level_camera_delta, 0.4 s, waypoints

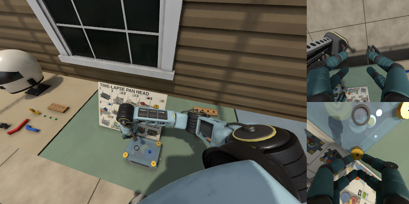R -127 591 288, -6 99 10, -86 -1 -50, 12, tips 17 -15 130, 19 13 130, -19 5 127, -19 -6 127. L -497 305 -158, 0 100 0, -91 0 42, 40, tips 19 28 131, 19 -28 131, -19 -28 131, -19 27 131. Base. Head -30 48. Camera 676, 0 75 67, 100 0 0

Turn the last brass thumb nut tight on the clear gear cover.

R507500495500523499488t502514494i500481490m500488494r500512494 L501499497500500500501t500500500i500500500m500500500r500501500 B500500500
